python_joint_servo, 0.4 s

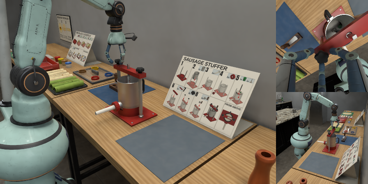R joints -4 4 105 -1 63 162, 413 28 267, 0 0 -100, -93 -37 0, 49, tips 0 -32 146, 27 16 146, -29 16 147. Torso joints 277. Base. Camera -196 -913 566, 57 72 -40, 78 -62 -3
arm.servo_j([-0.070, 0.071, 1.835, -0.012, 1.098, 2.836])
arm.gripper.move(0.049)
arm.move_thumb(0.000, -0.032, 0.146)
arm.move_index(0.027, 0.016, 0.146)
arm.move_middle(-0.029, 0.016, 0.147)
torso.move(0.277)
base.move(0.000, 0.000, 0.000)

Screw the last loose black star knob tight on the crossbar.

arm.servo_j([-0.067, 0.070, 1.840, -0.009, 1.095, 2.114])
arm.move_index(0.028, 0.016, 0.146)
